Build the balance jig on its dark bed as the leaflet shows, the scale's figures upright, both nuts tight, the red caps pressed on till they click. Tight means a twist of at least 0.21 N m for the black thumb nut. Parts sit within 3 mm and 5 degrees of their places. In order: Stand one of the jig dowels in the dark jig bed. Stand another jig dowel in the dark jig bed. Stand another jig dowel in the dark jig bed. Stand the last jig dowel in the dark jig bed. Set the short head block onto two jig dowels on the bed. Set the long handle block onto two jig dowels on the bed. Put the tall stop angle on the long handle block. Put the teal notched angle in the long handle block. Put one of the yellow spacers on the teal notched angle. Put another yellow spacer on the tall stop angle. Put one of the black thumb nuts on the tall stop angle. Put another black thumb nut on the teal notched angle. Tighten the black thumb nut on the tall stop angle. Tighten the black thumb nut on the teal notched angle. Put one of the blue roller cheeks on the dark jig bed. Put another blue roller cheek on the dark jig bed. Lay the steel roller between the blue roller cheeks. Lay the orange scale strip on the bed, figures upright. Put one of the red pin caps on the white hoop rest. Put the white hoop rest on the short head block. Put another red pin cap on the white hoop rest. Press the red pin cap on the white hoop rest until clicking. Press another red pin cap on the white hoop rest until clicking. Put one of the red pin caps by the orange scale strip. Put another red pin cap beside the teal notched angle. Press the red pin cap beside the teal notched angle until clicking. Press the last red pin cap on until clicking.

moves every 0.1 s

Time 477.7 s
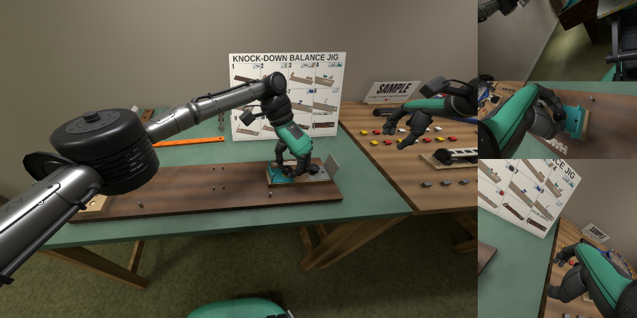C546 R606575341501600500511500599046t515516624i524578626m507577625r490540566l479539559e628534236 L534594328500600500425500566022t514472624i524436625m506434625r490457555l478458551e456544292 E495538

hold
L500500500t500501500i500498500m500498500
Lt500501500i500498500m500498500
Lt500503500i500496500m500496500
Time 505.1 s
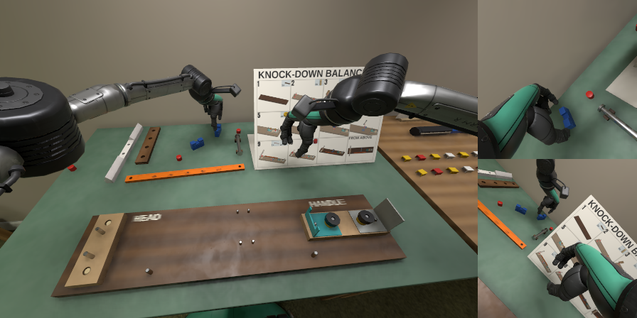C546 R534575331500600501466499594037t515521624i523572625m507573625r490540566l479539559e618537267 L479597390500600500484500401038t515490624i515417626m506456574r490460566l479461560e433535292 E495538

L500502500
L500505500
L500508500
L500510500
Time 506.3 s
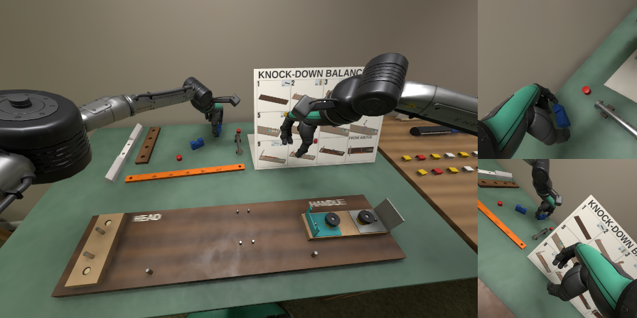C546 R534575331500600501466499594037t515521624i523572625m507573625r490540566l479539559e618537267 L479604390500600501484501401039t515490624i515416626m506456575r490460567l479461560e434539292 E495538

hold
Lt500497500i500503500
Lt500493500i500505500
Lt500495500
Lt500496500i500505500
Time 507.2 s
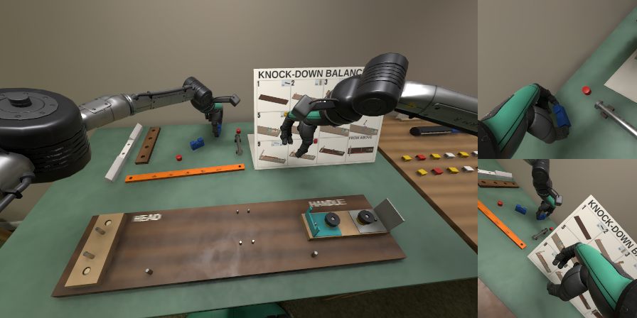C546 R534575331500600501466499594037t515521624i523572625m507573625r490540566l479539559e618537267 L479604390500600501484501401030t515485625i515424626m506456575r490460566l479461559e434538292 E495538

Lt501485497i502514497m500500497r500500497l500500497
Lt501479496i502520496l501500497
Lm500500497r500500497
Lt501480496i502520496m500500497r500500497l501499498
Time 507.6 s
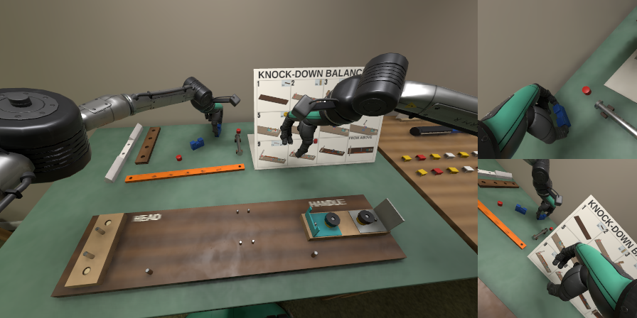C546 R534575331500600501466499594037t515521624i523572625m507573625r490540566l479539559e618537267 L479604390500600501484501401027t515483624i515425625m506456571r490460563l479461557e434538292 E495538

Lt501482497i502518496m500500497r500500497l501499498
Lt501483497i502517496m500500497r500500497l500500498
Lt501484498i501515497m500500497r500500497l500500498
Lt501485498i501514498m500500497l500500498
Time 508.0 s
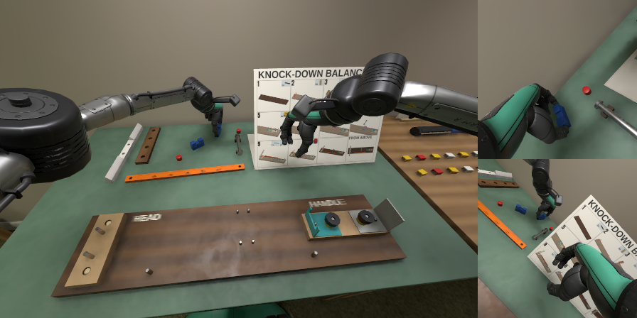C546 R534575331500600501466499594037t515521624i523572625m507573625r490540566l479539559e618537267 L479604390500600501484501401027t515483624i515426625m506456567r490460560l479460554e434538292 E495538

Lt501486498i501513498m500500497r500499497l500499498
L500498499t501488498i502512498m500500497l500499498
L500489499t500490498i501511498m500500497
L500479499t500491499i501509499m500499498r500499499l500499499
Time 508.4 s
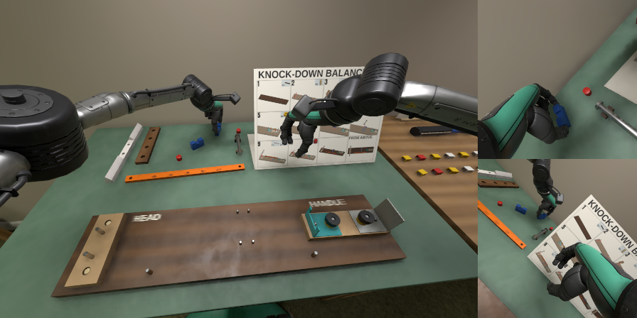C546 R534575331500600501466499594037t515521624i523572625m507573625r490540566l479539559e618537267 L479602390500600501484501401027t515483624i515425625m506456564r490459557l479459552e434537292 E495538

L499469498
L496464495500501500500t501488498i501510498m500499499r499499499
L488465488500502500500i501511498r499499499e476477493
L478471481500503500500t501490499e464477489
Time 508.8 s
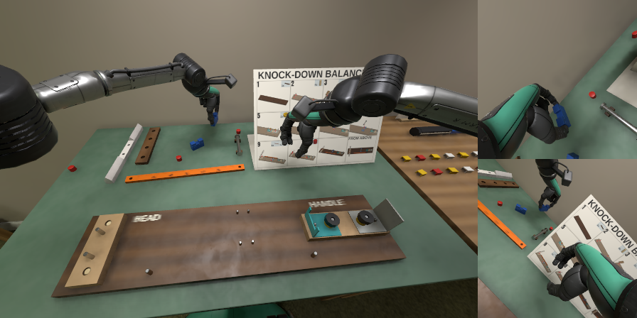C545 R534576332499600501466499594037t515521624i523572625m507573625r490540566l479539559e617538267 L475588386500600501482501402028t515483624i515425625m506455563r490458556l478458551e427530291 E495538

L470479476499505500500t501489498r500499499e458482485
L466488474499506500500t501487498i502513498
L466489474499506500500
L466490473499506500500
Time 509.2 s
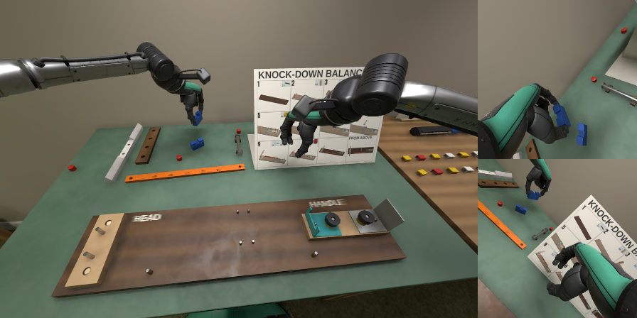C546 R534575331500600501466499594037t515521624i523572625m507573625r490540566l479539559e618537267 L462581375500600501475501403028t515483624i515425625m506455563r490457556l478458551e409524283 E495538

L466490473499506500500
L465490472499506500500
L465492472499506500500e467498471
L465494471499506500500e469499469
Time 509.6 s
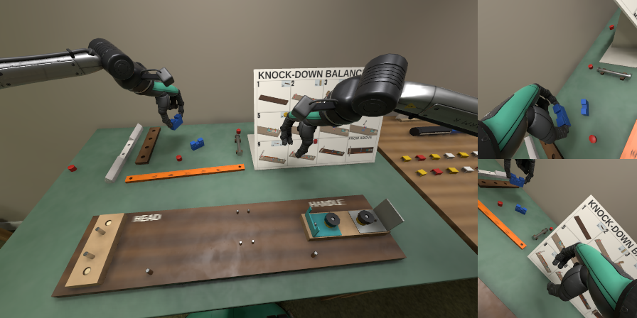C545 R534576331500600501466499594037t515521624i523572625m507573625r490540566l479539559e618538267 L447578364500600501466501406028t515483624i516425625m506455563r490457556l478458551e394523271 E495538

L465496471499507500500e471502468
L464499470499508500500
L464501470499508500500
L465501471499508500500
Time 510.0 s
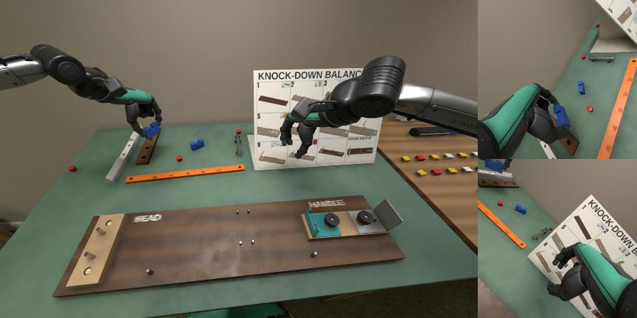C545 R534576332500600500466499594037t515521624i523572625m507573625r490540566l479539559e618538267 L433577352500600501457501410028t515483624i516425625m506455563r490457556l478458551e382526257 E495538

L465501470499508500500
L466501470499508500500
L469501473499507500500
L473500477499507500500
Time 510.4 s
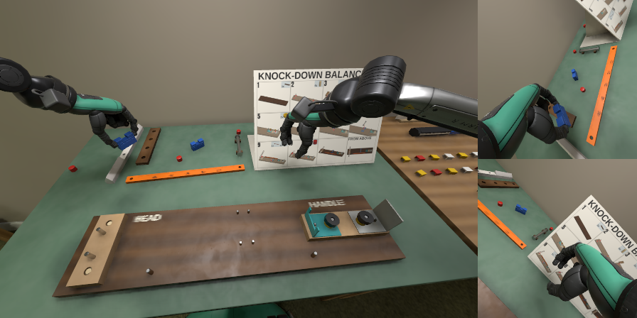C545 R534576332500600501466499594037t515521624i523572625m507573625r490540566l479539559e618538267 L419577340500600501447501415028t515483624i516425625m506455563r490457556l478458551e375530243 E495538

L479500482499505500500
L485500488499504500500
L491500493
hold
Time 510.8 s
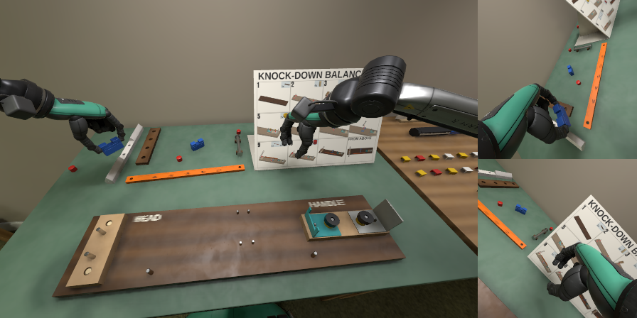C545 R534576332500600501466499594037t515521624i523572625m507573625r490540566l479539559e618538267 L414577335500600500443500418028t515483624i516425625m506455563r490457556l478458551e373532237 E495538

hold
hold
R490500502500498500500
R479500504500496500500
R469501507500495500500
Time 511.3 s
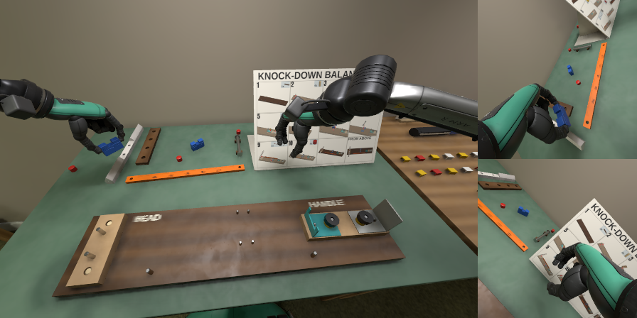C545 R530576332500600500463499593037t515521624i523572625m507573625r490540566l479539559e615538271 L414577335500600500443500418028t515483624i516425625m506455563r490457556l478458551e373532237 E495538

R464501509500494500500t500501500i500499500
R460501510500493500500m500499500
R458501510500493500500m499500500
R457501511500492500500m500499500
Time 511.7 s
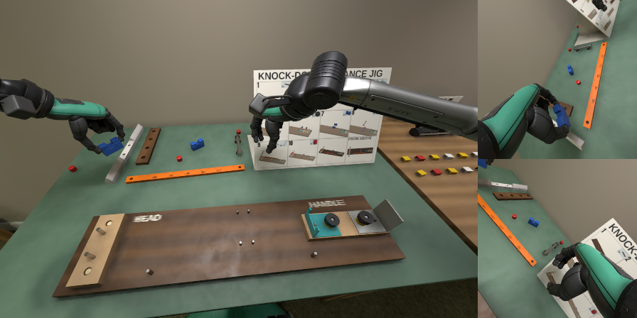C545 R514577336500600500455500589035t515521624i523571625m506572625r490540566l479539559e604539284 L414577335500600500443500418028t515483624i516425625m506455563r490457556l478458551e373532237 E495538

R457501512501492500500t500501500 L500500500
R457502513501493500500
R459504516501494500500i500499500
R462506520501495500500
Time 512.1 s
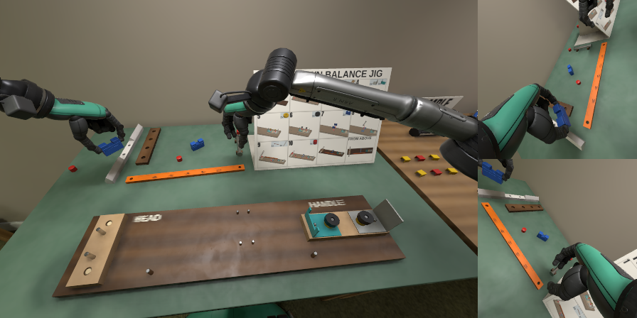C545 R496578342501600500445501584034t515522625i523571625m507572625r490540566l479539559e589540294 L414578335500600500443500418028t515483624i516425625m506455563r490457556l478458551e373532237 E495538

R464508524501496501500t500501500
R466509525500497501500m500499500
R467510526500497501500m499500500
R467510527501497501500m500499500
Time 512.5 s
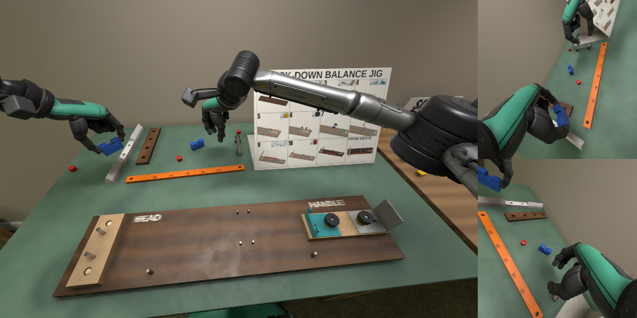C545 R481582352500600499441501581033t515523625i523570625m506571625r490540566l479539559e574542301 L414578335500600500443500418028t515483624i516425625m506455563r490457556l478458551e373532237 E495538

R466511527501497500500m500501500
R467512526501497500500t500501500m500499500
R469514525501497501500i500499500m500498500 Lt502487498
R477519521t500505499i500498499r500500499
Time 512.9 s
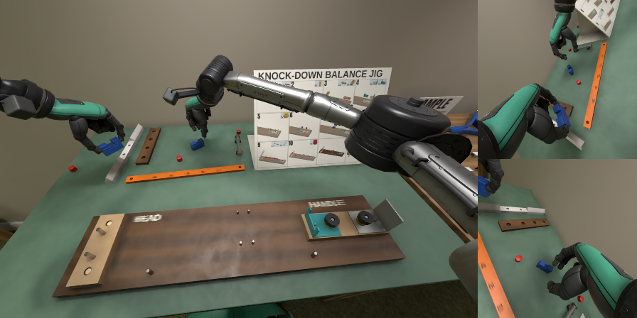C545 R466587363501600499437501578032t515523625i523570625m506570625r490540566l479539559e556543303 L414578335500600500443500418028t515483624i516425625m506455563r490457556l478458551e373532237 E495538

R485523516t500501500i500499500
R492522511
R496517508
R498510504501500500500
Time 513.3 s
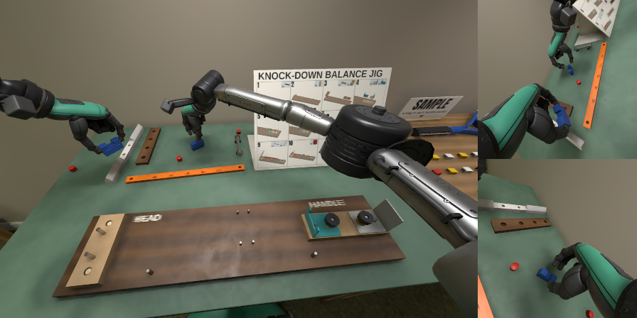C545 R461595368500600499437501577029t515525624i523569625m506569625r490540566l479539559e548547302 L414578335500600500443500418028t516483624i516425625m506455563r490457556l478458551e373532237 E495538

hold
R500500500
hold
R501500500
R501502500
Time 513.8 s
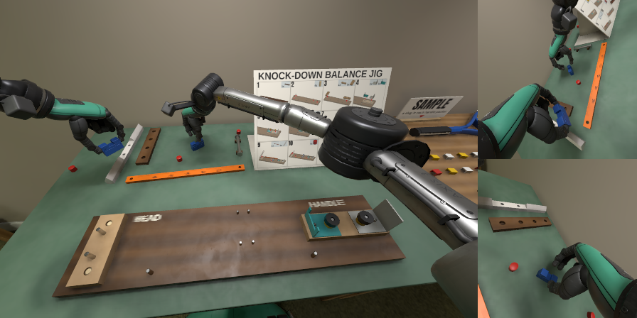C545 R461596369500600500437500577029t515525624i523569625m506569625r490540566l479539559e547547302 L414578335500600500443500418028t516483624i516425625m506455563r490457556l478458551e373532237 E495538

R500505500t500501500
R500508500i500499500
R499510500
R500510500501500500500m500499500
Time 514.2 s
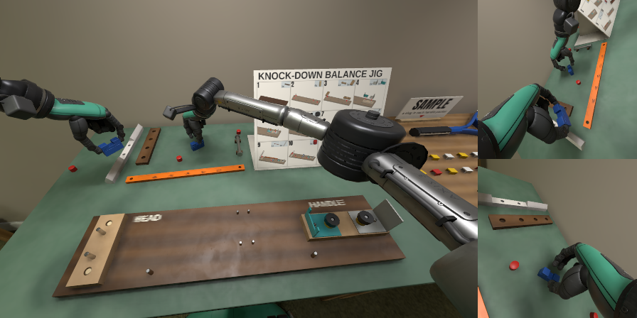C545 R461600369500600500437500577028t515525625i523569625m506569625r490540566l479539559e547548302 L414578335500600500443500418028t516483624i516425625m506455563r490457556l478458551e373532237 E495538

R500510499t500501500i500499500
R500510499m500499500
R500510500
R500508500
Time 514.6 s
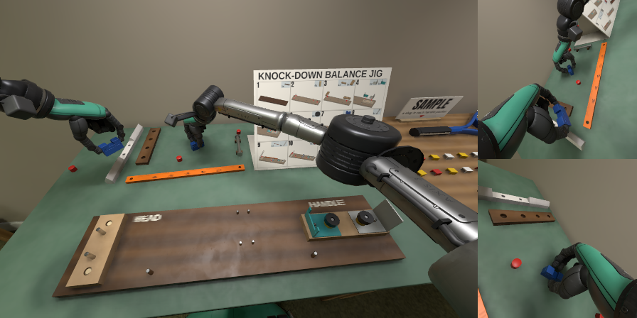C545 R461604369500600501437499577027t515526625i523568625m506568625r490540566l479539559e546550302 L414578335500600500443500418028t516483624i516425625m506455563r490457556l478458551e373532237 E495538

R500505500
R500502500
hold
hold
Rt500503500i500497500m500498500
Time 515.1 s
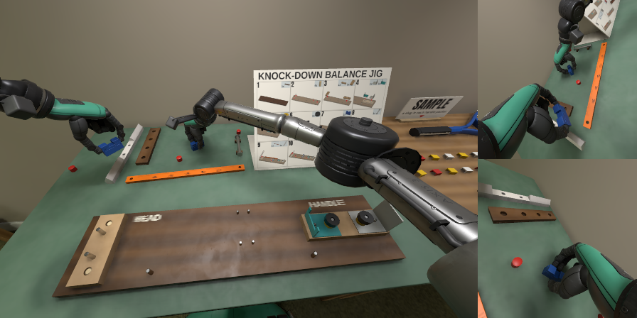C545 R461606369500600501437499577027t515526625i523568625m506568625r490540566l479539559e546551302 L414578335500600500443500418028t516483624i516425625m506455563r490457556l478458551e373532237 E495538

Rt500505500i500495500m500496500
Rt500505500m500496500
Rt500505500i500495500m500495500
Rt500505500i500495500m500495500
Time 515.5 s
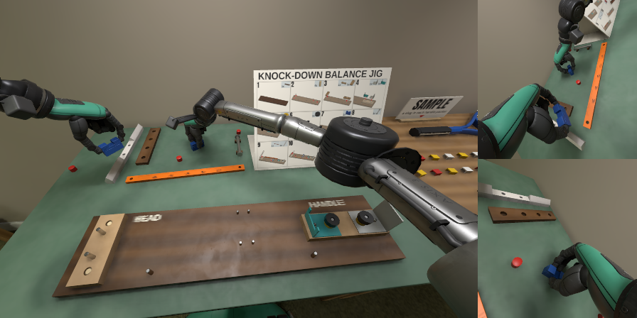C545 R461606369500600501437499577017t515531625i523563625m506564625r490540566l479539559e546551302 L414578335500600500443500418028t516483624i516425625m506455563r490457556l478458551e373532237 E495538

Rm500495500
Rt500504498i500498499m500499499
Rt501512496i499495498m500497498r500501498l500501498
Rt501516494i499494497m500495497r500500497l501500497
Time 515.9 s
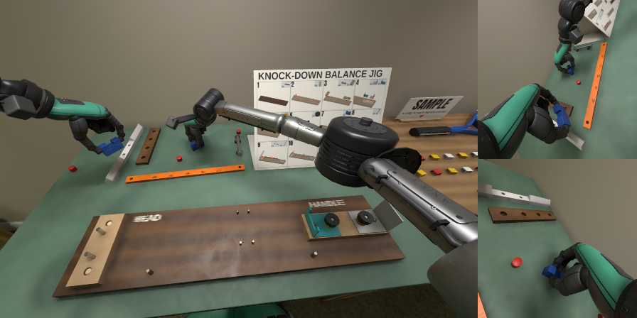C545 R461605369500600501437499577012t515534624i523561625m506561625r490541565l479539558e546551302 L414578335500600500443500418028t516483624i516425625m506455563r490457556l478458551e373532237 E495538

Rt502516494i499492497m499493497l501500497 Lt500487498i501514497
Rt502517494i499491497m499492497r500500497l501500498
Ri499490497m499491496r500500497l500500498
Ri498490497l500500498
